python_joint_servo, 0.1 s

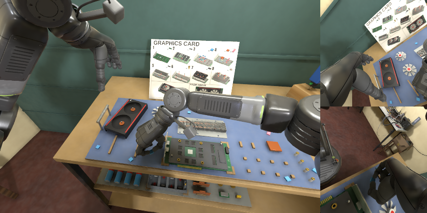R joints 97 11 -99 85 121 -59 -60, 412 95 45, 0 0 -100, -53 85 0, 2, tips 18 34 106, 19 58 108, 7 44 63, -10 41 56, -21 41 51. L joints 92 41 -41 111 65 -115 51, 489 210 302, 0 0 -100, -100 0 0, 96, tips 15 12 123, 21 -106 124, 4 -106 125, -13 -107 122, -28 -104 102. Torso joints 204. Base. Camera 148 15 515, 73 12 -68, 14 -99 -2
right.servo_j([1.686, 0.197, -1.723, 1.477, 2.120, -1.024, -1.043])
right.gripper.move(0.002)
right.move_thumb(0.018, 0.034, 0.106)
right.move_index(0.019, 0.058, 0.108)
right.move_middle(0.007, 0.044, 0.063)
right.move_ring(-0.010, 0.041, 0.056)
right.move_little(-0.021, 0.041, 0.051)
left.servo_j([1.607, 0.712, -0.721, 1.941, 1.134, -2.015, 0.892])
left.gripper.move(0.096)
left.move_thumb(0.015, 0.012, 0.123)
left.move_index(0.021, -0.106, 0.124)
left.move_middle(0.004, -0.106, 0.125)
left.move_ring(-0.013, -0.107, 0.122)
left.move_little(-0.028, -0.104, 0.102)
torso.move(0.204)
base.move(0.000, 0.000, 0.000)

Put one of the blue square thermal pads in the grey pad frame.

right.servo_j([1.777, 0.395, -1.792, 1.700, 2.076, -0.873, -0.817])
right.gripper.move(0.000)
right.move_thumb(0.018, 0.038, 0.104)
right.move_index(0.020, 0.052, 0.105)
right.move_middle(0.007, 0.045, 0.062)
right.move_ring(-0.011, 0.043, 0.056)
right.move_little(-0.021, 0.042, 0.050)
left.servo_j([1.611, 0.710, -0.721, 1.941, 1.134, -2.018, 0.892])
